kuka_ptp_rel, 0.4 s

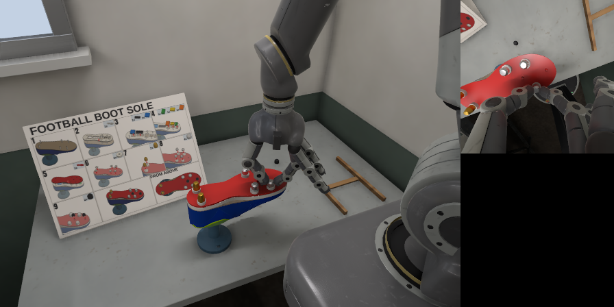R joints -32 10 -24 139 -1 37 109, 394 57 194, 0 0 -100, -45 -89 0, 8, tips 0 -18 176, 30 111 168, 0 13 178, -30 112 168. Torso joints 806. Base. Camera -78 331 656, 76 -28 -59, -36 -93 -2

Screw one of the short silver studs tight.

PTP_REL {A1 -6.94, A2 0.62, A3 -7.45, A4 0.30, A5 3.60, A6 -0.09, A7 41.20}
GRIP(0.0)
